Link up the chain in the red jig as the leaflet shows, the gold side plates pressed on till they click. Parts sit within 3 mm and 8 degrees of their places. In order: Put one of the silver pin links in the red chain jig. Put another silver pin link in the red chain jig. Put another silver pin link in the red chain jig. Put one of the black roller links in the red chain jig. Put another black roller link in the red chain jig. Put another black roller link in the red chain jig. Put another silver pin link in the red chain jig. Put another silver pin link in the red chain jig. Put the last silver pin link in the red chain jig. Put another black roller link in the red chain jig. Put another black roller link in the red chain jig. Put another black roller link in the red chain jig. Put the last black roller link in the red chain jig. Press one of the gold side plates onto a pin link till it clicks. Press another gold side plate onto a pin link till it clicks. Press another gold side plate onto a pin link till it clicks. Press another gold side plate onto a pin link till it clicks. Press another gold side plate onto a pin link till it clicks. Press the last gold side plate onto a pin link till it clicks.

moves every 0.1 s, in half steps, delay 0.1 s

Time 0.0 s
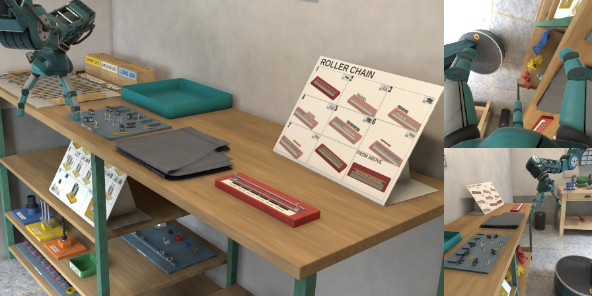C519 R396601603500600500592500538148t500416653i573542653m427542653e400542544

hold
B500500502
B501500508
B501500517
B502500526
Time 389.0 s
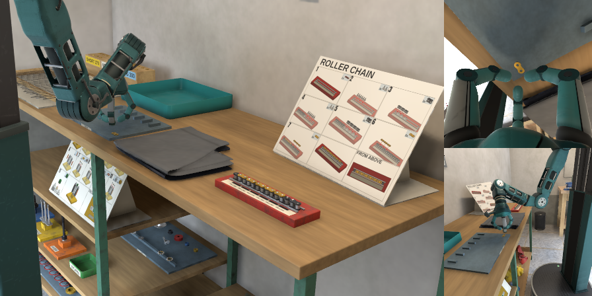C519 R421628660501600500592499460026t500479637i518511636m482511637e413595597

R500502500501500501500
hold
hold
hold
hold
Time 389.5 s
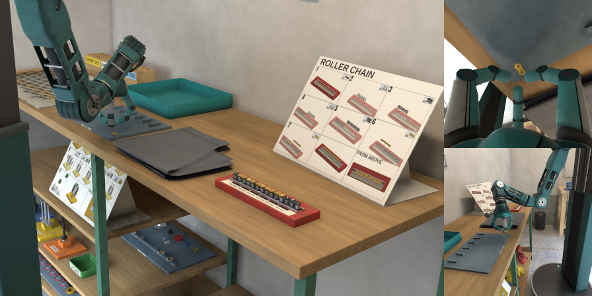C519 R420628660500600500592500460026t500479637i518511636m482511637e413595596

R500518500
R500536500
R500540500
R500532500
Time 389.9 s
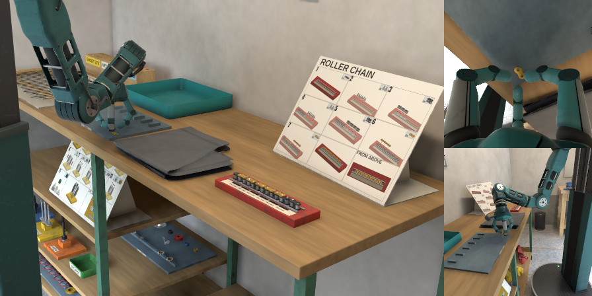C519 R421633660500600500592500460026t500479637i518511636m482511637e412595595

R500520500500500500500
R500510500
hold
hold
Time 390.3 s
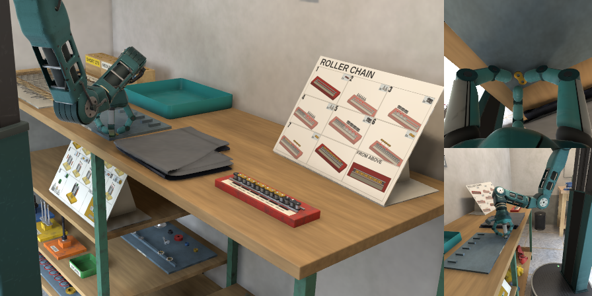C519 R420636660500600500592500460026t500479636i518511636m482511636e412596594

Rt500503500i498499500m502499500
Rt500505500i496498500m504498500
hold
Rt500504500i496498500m504498500
Rt500503500i496498500m504498500
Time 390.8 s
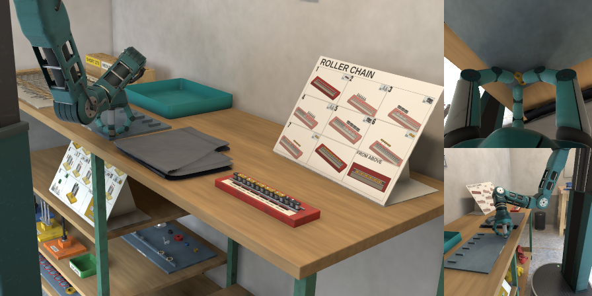C519 R421637660500600500592500460018t500484636i515509636m485509636e412596594

Rt500503500i496498500m504498500
Rt500499500i499499500m501500500
Rt500500499i497499498m502499498
R500498500
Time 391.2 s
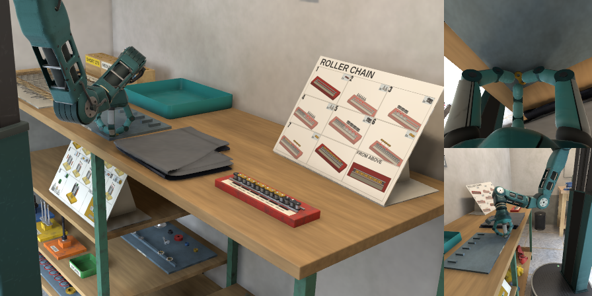C519 R421636660500600500592500460016t500484637i514508637m486508637e412596594

R500492500t500501499
R500484500
R500476500500502500500
R499454501500512500500
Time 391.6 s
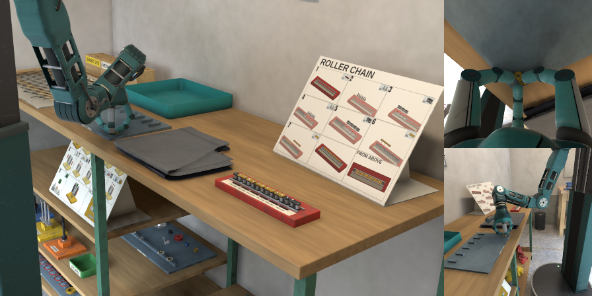C519 R421634660500600500592500460016t500484636i514508636m486508636e412596594

R499440504500524500500
R497458506500532500500
R496490507499534501500
R496506507499536501500
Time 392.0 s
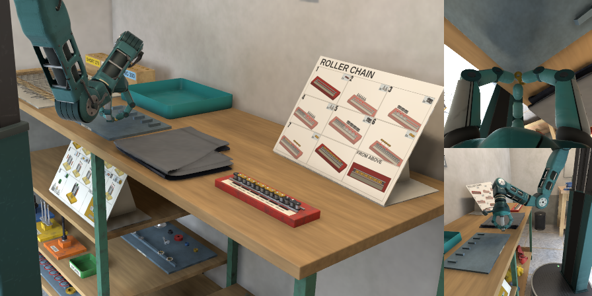C519 R420625661500600500583500445016t500484636i514508636m486508636e412595596

R497510509500538500500
R497510509501538499500
R496508510501536499500
R495508509500536500500
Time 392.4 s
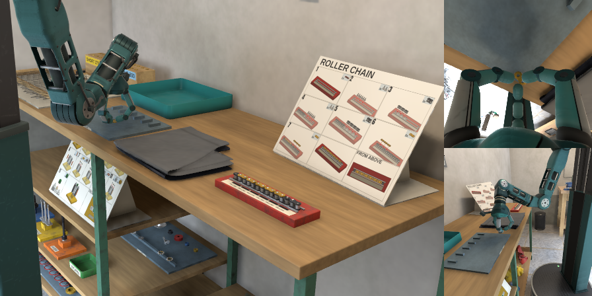C519 R419627663500600500565500424016t500484636i514508636m486508636e410596593

R496508507500536500500
R497508509500536500500
R496510510501536499500
R496510507501538499500
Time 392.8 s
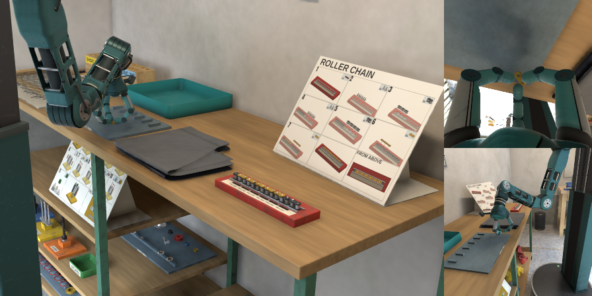C519 R419629664499600500543500410016t500484636i514508636m486508636e408597591

R496508507500536500500
R496506507500534500500
R497508506500528500500
R499512504501520499500
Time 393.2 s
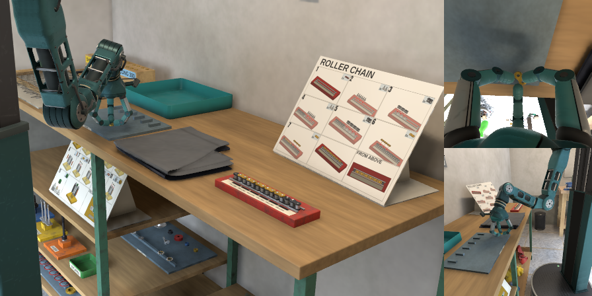C519 R418631666499600500519500402016t500484636i514508636m486508636e406598590

R500516503501510499500
R499520501500504500500i498498498
R499520499i498498498
R500518500i498498498
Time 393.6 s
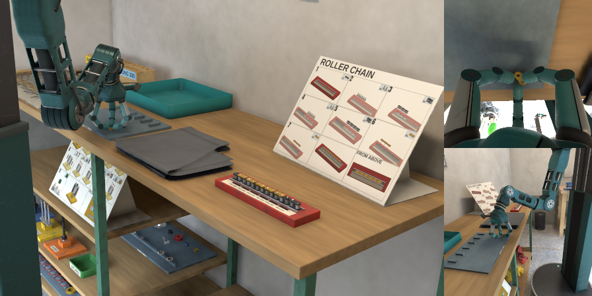C519 R418634667500600500512500401016t500484636i514508636m486508636e405598589

R500512500i497498498
R500506500
Ri498498499m501499500
Rt500501500i499499500m501500500
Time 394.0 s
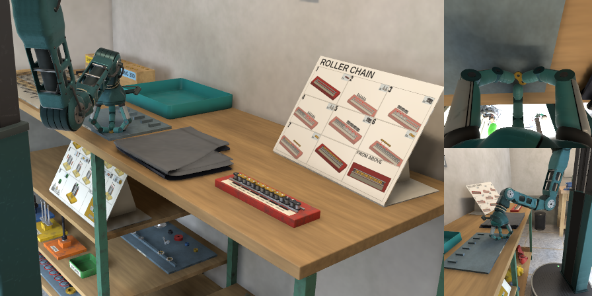C519 R418636666500600500512500401016t500484636i514508636m486508636e405598588

Rt500499500i501500500m499500500
Rt500498500i501501500m499501500
Rt500497500i502501500m498501500
Rt500497500i503502500m497502500
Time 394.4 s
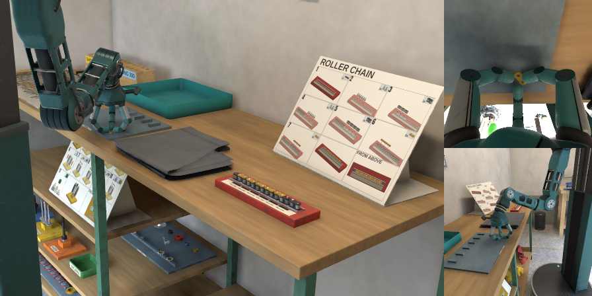C519 R418636666500600500512500401017t500483636i515508636m486508636e405598588

Rt500496500i505503500m496502500
Ri505503500
Ri503502500
hold
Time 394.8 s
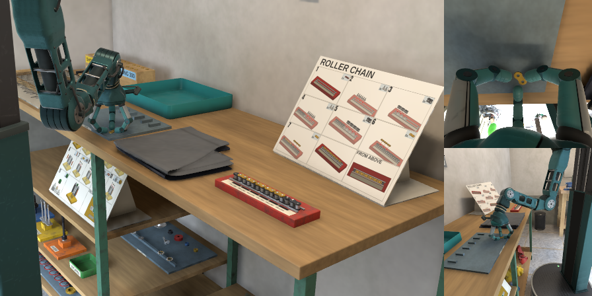C519 R418637666500600500512500401026t500479636i519511636m482510636e405598588

R500498500
R500484500
R500468500i499500500
R501460501t500499500m499501500
R501462501500498500500t500500501i499499500m500500501
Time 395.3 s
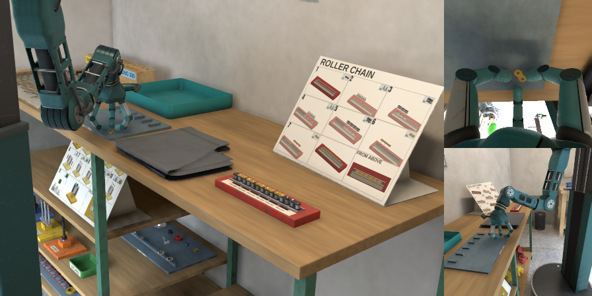C519 R418633666500600500512500401027t500479636i520511636m482511636e405598588

R500476500500488500500
R501492499500478500500t500501500
R501500499500468500500
R503500500500464500500
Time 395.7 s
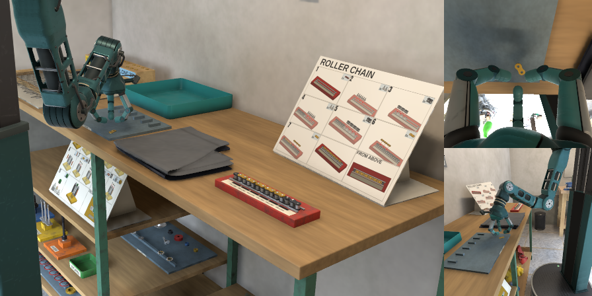C519 R418628666500600500520500402027t500479637i519511636m482511637e406598591

R503500500500462500500
R503500500500464500500m500500499
R504500498499464501500
R503500497499464501500
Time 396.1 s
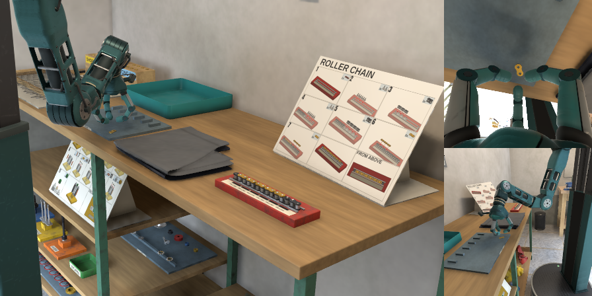C519 R418628666500600500545500411026t500479636i519511636m482511637e408597592

R501500499500462500500
R501500499500462500500
R503500500500464500500
R503500500500464500500
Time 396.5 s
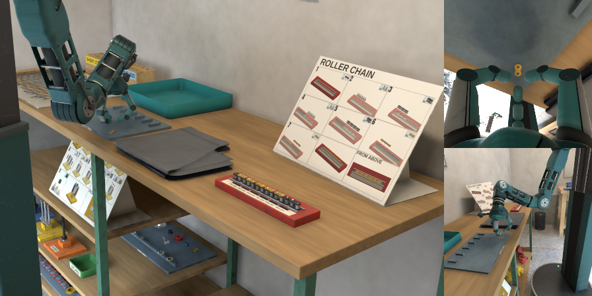C519 R419628666500600500567500426026t500479636i519511636m482511636e410596595

R503500497499462501500
R504500498499464501500
R503500500500468500500
R501500499500472500500
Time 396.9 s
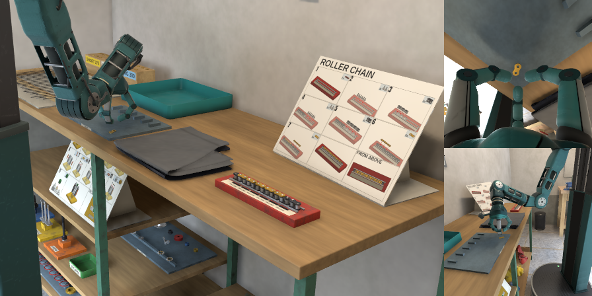C519 R419628666500600500584500447026t500479636i519511636m482511636e412594599

R500498500500480500500
R500500500500488500500
R500500500
hold
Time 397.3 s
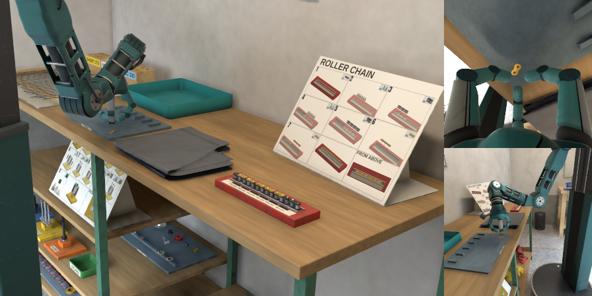C519 R420628666500600500592500460026t500479636i519511636m482511636e413593601

hold
hold
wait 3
R499520499500496500500
R499538499500492500500
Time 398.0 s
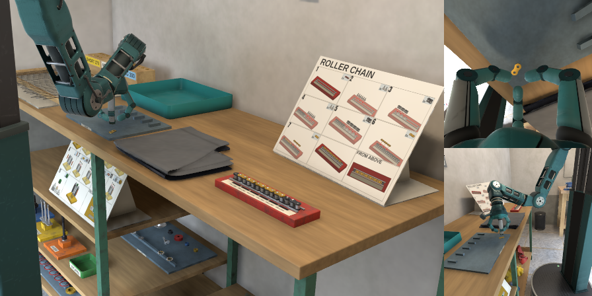C519 R420628666500600500592500461026t500479636i519511636m482511636e413593601

R499542499
R500532500
R500520500
R500508500
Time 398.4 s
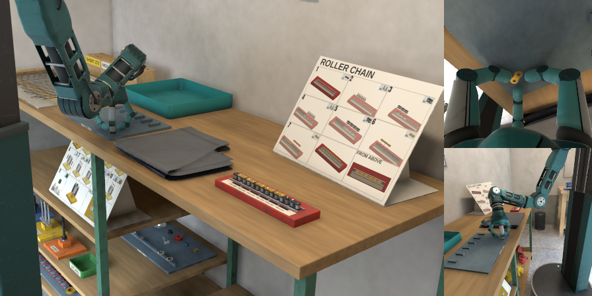C519 R419636665500600500593500464026t500479636i519511636m482511636e413593599

hold
Rt500502501i498499501m502499501
Rt500504501i496498501m504498501
Rt500504500
Rt500504500i496497500m504498500
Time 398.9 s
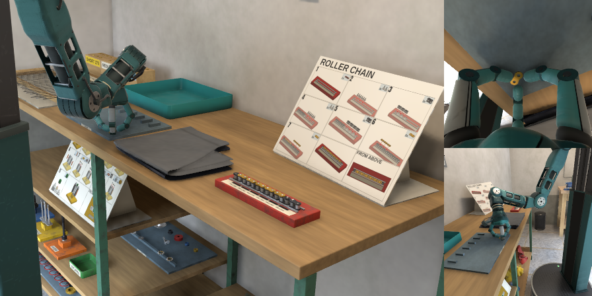C519 R419636665500600500593500464021t500482637i517510637m484509637e413594599

Rt500504500i495497500m504497500
Rt500504500m504497500
Rt500500499i499499499m501499499
Rt500501498i497498497m503498497
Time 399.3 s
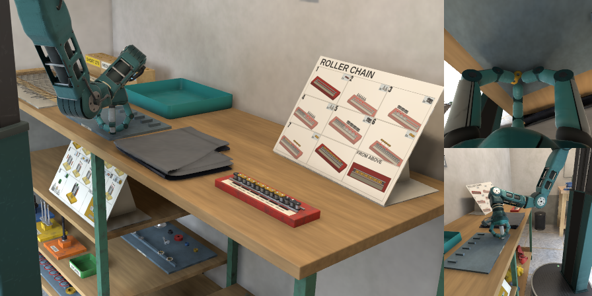C519 R419636665500600500593500464016t500484638i514508638m486508637e413594599

R500498500
R500488500i498499498m502499498
R501478499i499499499
R507470496500502500500
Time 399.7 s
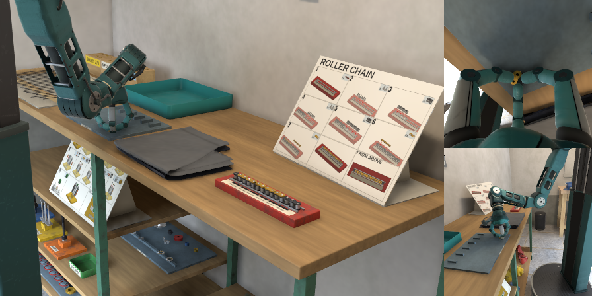C519 R419635665500600500593500464015t500483637i513507636m487508636e413594599

R525450482500512500500
R547436468500522500500
R570454453499530501500
R583484441497534500500
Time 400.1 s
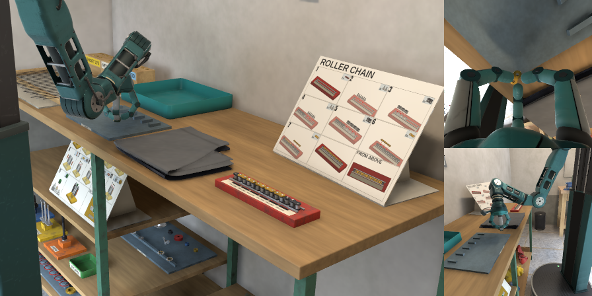C519 R426624661500600501589501454015t500483637i513508636m487508636e415593599

R590500434499536499500
R590502434499538499500
R590500434500538500500i500499500m501499500
R589500436500536500500
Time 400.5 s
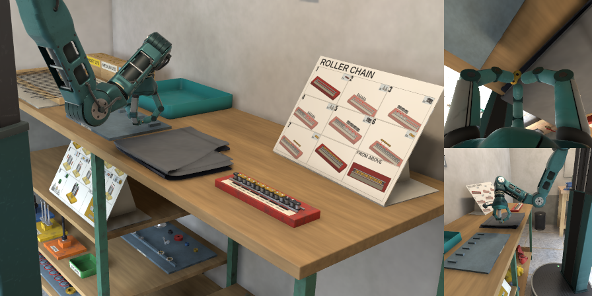C519 R445624647499600500573501432015t500483637i513508636m487508636e420595591

R588500434499534499500
R586500433499536499500
R586500430499536499500
R585500429499536499500t500503498i500499500m500498500
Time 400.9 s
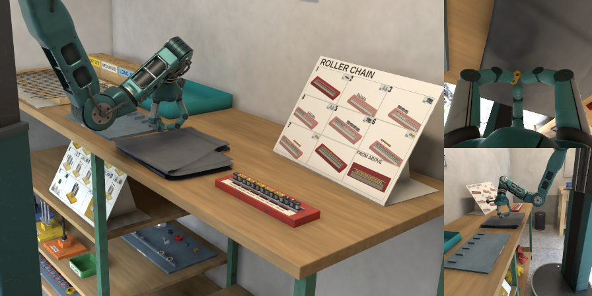C519 R463624633499600501553501415015t500483637i513508636m487508636e425596585

R582500429499536499500i500499500m500498500
R579500426499536499500i500499500m500498499
R579500423499536499500i500498499m501498499
R577500422499536499500i500498499m501498499
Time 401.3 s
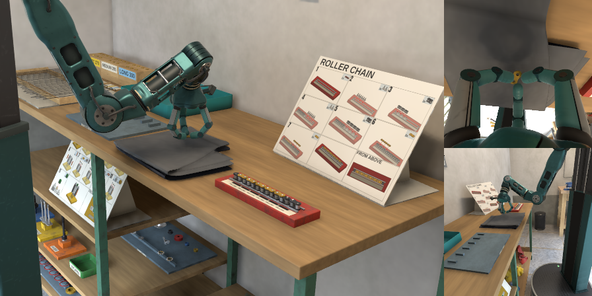C519 R481624618499600500530501405015t500483636i513508636m487508636e430595579

R575500422499536499500t500502498i500498499m501498499
R573500420499536499500i500498500m501498499
R572500419499536499500i500498500m501498499
R570500418499536499500i500498500m501498499
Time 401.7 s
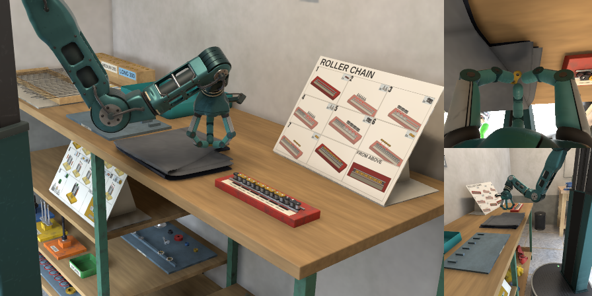C519 R496624601499600500504500400015t500483636i513508636m487508636e437592573

R569500413499536499500i500498500m501498499
R567500412499536499500i500498499m501498499
R564500412499536499500i500498499m501498499
R563500411499536499500i500498499m501498499
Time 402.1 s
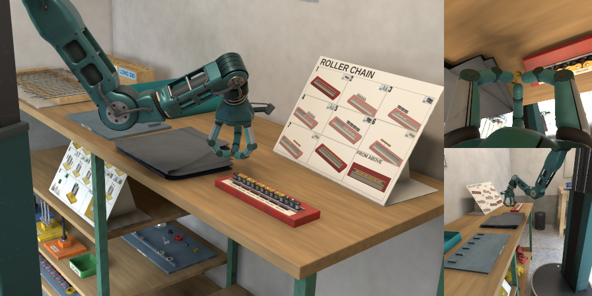C519 R511624583499600500477500403015t500483636i513508636m487508636e444589567

R561498409499536499500i500498499m501498499
R560500408499536499500i500498500m501498499
R560504408500536497500i500498500m501498499
R560508405500536497500i500498500m501498499
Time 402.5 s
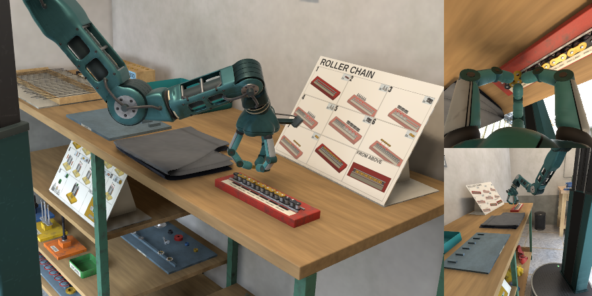C519 R524624564499600500453499412015t500483636i513508636m487508636e452583559

R559506404499536499500t500502499i500498499m501498499
R556504407499534499500i500498499m501498499
R550502418499532499500i500498499m501498499
R541504431499528499500i500498499m501498499
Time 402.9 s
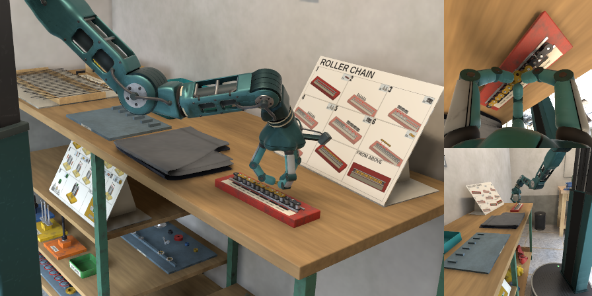C519 R536626544499600500432500427015t500483636i513508636m487508636e460575550

R527504454499520499500i500498500m501498499
R516506474499510499500i500498500m501498499
R507504490499504499500i500498500m501498499
Ri500498499m501498499
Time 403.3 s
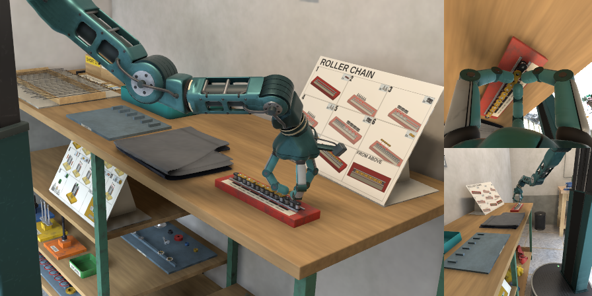C519 R541627535499600500423499436015t500483636i513508636m487508636e465567545

Ri500498499m501498499
Ri500498499m501498499
Ri500498499m501498499
Ri500498499m501498499
